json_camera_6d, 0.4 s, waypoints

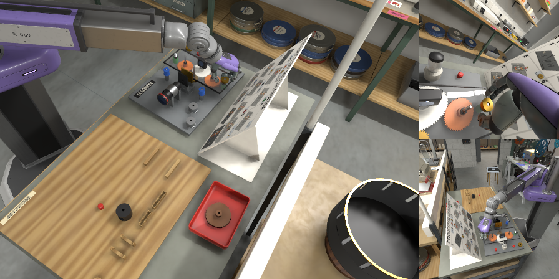R 53 -220 1089, -8 57 82, 95 -21 23, 40, tips 15 20 122, 24 75 123, 6 76 123, -9 32 76, -18 32 68. Base. Camera 842, 6 -56 -83
{"arm": {"position": [0.053, -0.220, 1.089], "rotation": [-0.304, -0.794, 0.526, 0.950, -0.209, 0.233], "gripper": 0.040, "thumb": [0.015, 0.020, 0.122], "index": [0.024, 0.075, 0.123], "middle": [0.006, 0.076, 0.123], "ring": [-0.009, 0.032, 0.076], "little": [-0.018, 0.032, 0.068]}, "base": [0.000, 0.000, 0.000]}

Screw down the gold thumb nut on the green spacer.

{"arm": {"position": [0.054, -0.220, 1.088], "rotation": [-0.927, -0.339, 0.157, 0.368, -0.758, 0.538], "gripper": 0.028, "thumb": [0.015, 0.025, 0.122], "index": [0.024, 0.068, 0.123], "middle": [0.006, 0.069, 0.122], "ring": [-0.009, 0.032, 0.078], "little": [-0.018, 0.032, 0.070]}, "base": [0.000, 0.000, 0.000]}
